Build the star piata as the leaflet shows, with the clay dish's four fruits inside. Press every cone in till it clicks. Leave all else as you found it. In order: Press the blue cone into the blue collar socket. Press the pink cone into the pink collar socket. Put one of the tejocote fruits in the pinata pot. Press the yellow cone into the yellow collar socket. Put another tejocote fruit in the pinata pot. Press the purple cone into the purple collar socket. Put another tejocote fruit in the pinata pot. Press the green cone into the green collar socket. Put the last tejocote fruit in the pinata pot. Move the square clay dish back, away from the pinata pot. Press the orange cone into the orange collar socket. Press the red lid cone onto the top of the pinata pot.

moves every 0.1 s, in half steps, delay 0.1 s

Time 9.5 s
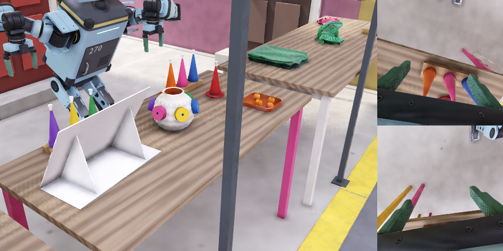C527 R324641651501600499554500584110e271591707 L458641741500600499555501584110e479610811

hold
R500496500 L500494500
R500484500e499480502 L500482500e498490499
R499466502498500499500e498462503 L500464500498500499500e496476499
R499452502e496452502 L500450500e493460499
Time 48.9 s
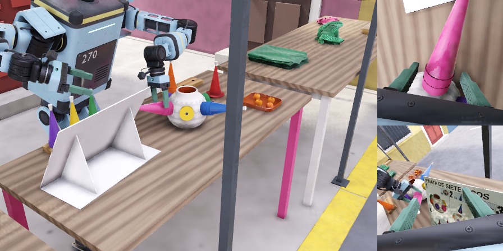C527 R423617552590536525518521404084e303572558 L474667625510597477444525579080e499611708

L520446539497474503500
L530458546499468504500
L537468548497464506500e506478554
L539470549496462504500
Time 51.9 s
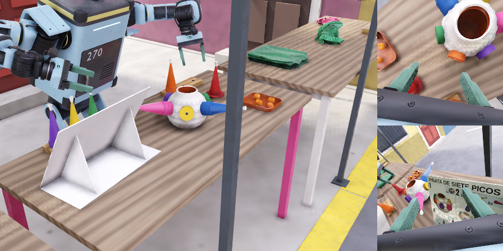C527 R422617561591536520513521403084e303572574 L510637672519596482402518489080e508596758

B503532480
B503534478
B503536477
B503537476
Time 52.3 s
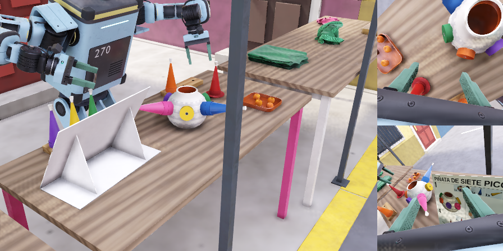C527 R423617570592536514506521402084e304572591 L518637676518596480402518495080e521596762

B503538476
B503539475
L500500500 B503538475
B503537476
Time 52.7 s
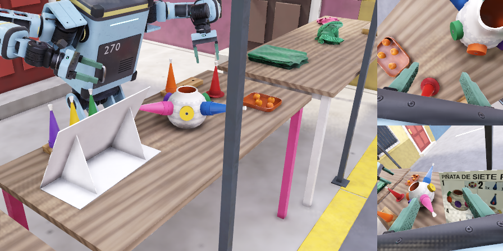C527 R424617582593536507499521402084e308572611 L526637680517596479402517503080e536596765

B503536477
B503536477
B503534478
B502531480
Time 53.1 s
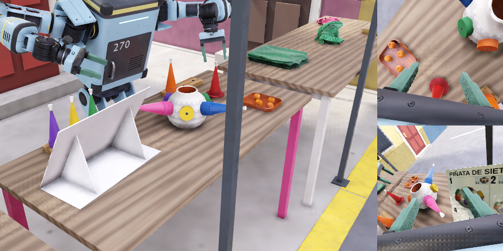C527 R426617592593536500492521402084e312572629 L535637683515596478402517509080e551596767

B502529481
B502526483
B502522485
B501518488
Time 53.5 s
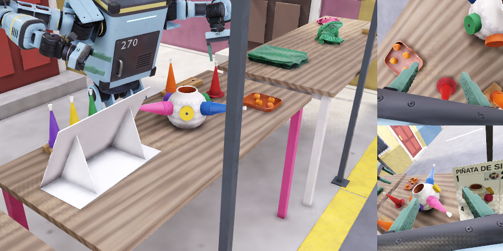C527 R428616600593536495487521403084e316572643 L541637684514596477403517515080e561596768

B501515491
B501512493
B500508495
hold
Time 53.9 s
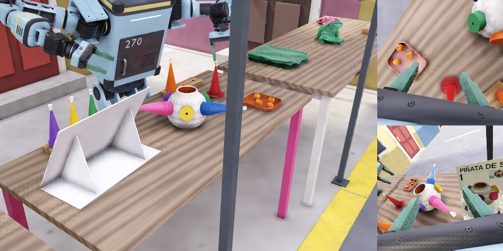C527 R429617603593536493485521403084e318572649 L544637685513596477403517517080e566596768

hold
hold
hold
hold
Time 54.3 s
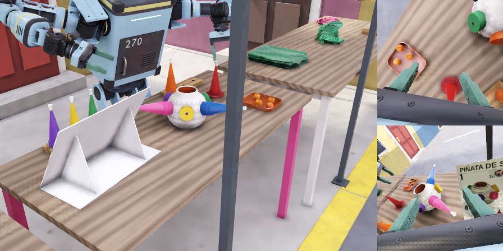C527 R428617603593536493485521403084e318572649 L544637685513596477403518517080e566596768

hold
hold
hold
R492508498 L506506501502496501500
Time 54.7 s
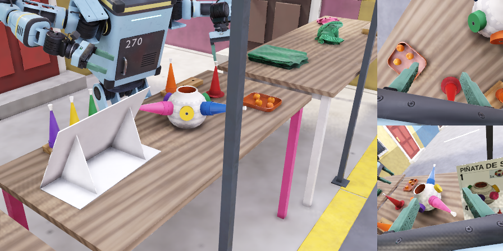C527 R428617603593536493485521403084e318572649 L544637685513596477403518517080e566596768

R481518498498502499500 L515514505501492503500
R461534493495504498500 L531526510503486503500
R445548490493504497500 L544536514504480506500
R431562488490504498500 L555548514506472507500
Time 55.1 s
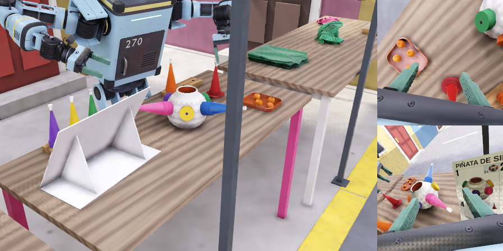C527 R422622602593535491484519403084e316575652 L549641686513597479402515509080e566597770

R424568487490506498500 L561554515507470508470
R423572487491506496500 L566556519507468508500
R425570490491506496500 L566556519507468510500
R434568496490506498500 L564556518507468510500
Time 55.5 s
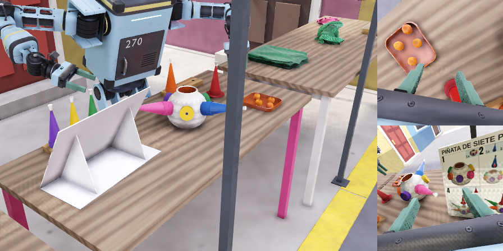C527 R406637599594531485480512403084e311583660 L562652690510599487401509487055e566602773

R443568500490506498500 L564554518506468507500
R452570504491504496500 L563556520506468505500
R457572507493502497500 L563556520506468507500
R462574507493502497500 L562554519506468507500
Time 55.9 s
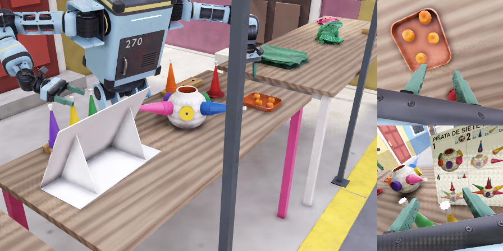C527 R393654600594526479477505403084e309596666 L578666695506600494408503461050e565607774

R466574507493502497500 L560554519506468507500e500512487
R470568504494502495500 L554550516506470507500
R474558499495502496500 L548542515505476504500
R483542499496502498500 L534530513503482503500
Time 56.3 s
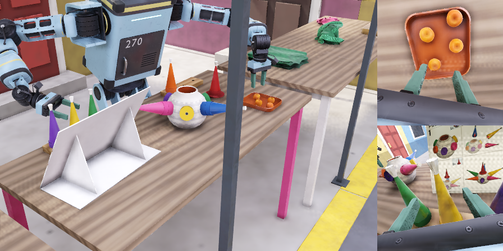C527 R386668601595521476475501403084e309606667 L590676698501600499418500442050e565610771

R491524500498502499500 L519518506502490501500
R496512500 L510508502
R498504499
L500500500500500500500
